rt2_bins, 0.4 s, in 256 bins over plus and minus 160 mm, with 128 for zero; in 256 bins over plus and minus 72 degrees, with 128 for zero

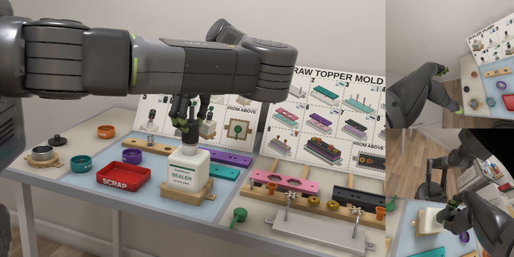R 357 -409 185, 0 1 -100, -67 75 1, 32, tips 14 23 124, 24 71 125, 6 70 125, -10 43 56, -22 42 51. L 498 -81 472, 0 0 -100, -100 0 0, 96, tips 15 12 123, 21 -106 124, 4 -106 125, -13 -107 122, -28 -104 102. Camera -523 -413 516, 93 0 -36, 2 -100 5

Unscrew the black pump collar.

0 128 128 128 129 128 163 209 128 128 128 128 128 128 128 128 128 128 128 128 128 128 128 128 128 128 128 128 128 0 128 128 128 128 128 128 128 128 128 128 128 128 128 128 128
